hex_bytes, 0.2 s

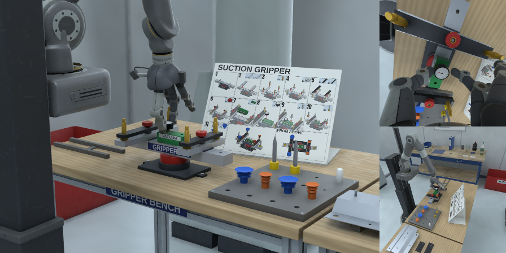R -67 415 1775, 5 99 11, 38 -12 92, 39, tips 0 -33 176, 30 118 163, 0 30 178, -30 118 163. Base. Camera 555, 0 24 97, 100 1 0

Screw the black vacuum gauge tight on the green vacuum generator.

8077F88028037F980ABEB8008008008008008008008008008008137F7800800800
